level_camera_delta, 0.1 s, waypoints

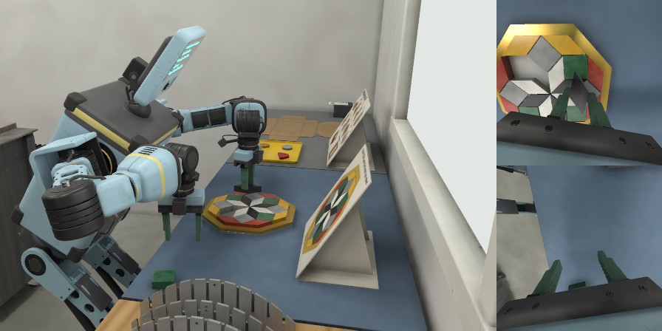R -161 551 1055, 0 100 1, 100 0 -3, 67. L 3 536 1389, 0 100 0, 42 0 91, 33. Base. Camera 1464, 0 32 95, 100 -1 0

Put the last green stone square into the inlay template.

R486499452499496500500 L487499465500489500490 B500500500
